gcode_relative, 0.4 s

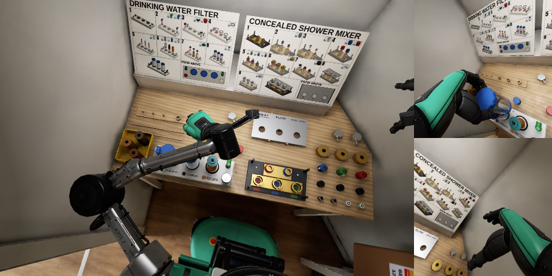R 586 -208 466, 21 0 -98, 98 0 21, 96, tips 15 -12 123, 21 106 124, 4 106 125, -13 107 122, -28 104 102. L 444 271 331, 1 0 -100, -61 -79 0, 47, tips 15 -15 125, 24 -77 126, 6 -78 125, -10 -42 56, -22 -42 51. Base. Camera 204 191 1023, 30 9 -95, 25 -97 -1

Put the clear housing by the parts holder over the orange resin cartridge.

T2 G91 G1 X-32.3 Y-30.9 Z-19.7 A0.0 B0.0 C3.8 S32.8
T2 M100 (thumb) 0.0 1.1 0.5
T2 M100 (index) -0.1 -1.0 0.6
